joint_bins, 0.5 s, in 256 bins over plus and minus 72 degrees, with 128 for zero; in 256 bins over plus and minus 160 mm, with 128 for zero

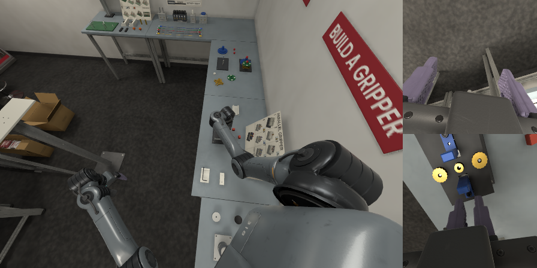R joints 13 4 28 76 80 -86 -43, 371 -490 1013, 0 -1 -100, -91 -41 0, 16. L joints 29 -4 -7 70 0 -99 7, 588 174 1117, 0 0 -100, 0 -100 0, 94. Torso joints 738. Base. Camera 200 -49 1851, 29 -35 -89, -77 -64 0

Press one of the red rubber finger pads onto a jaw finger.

135 135 157 115 88 136 129 113 128 128 128 128 128 128 128 255 128 128 128 128
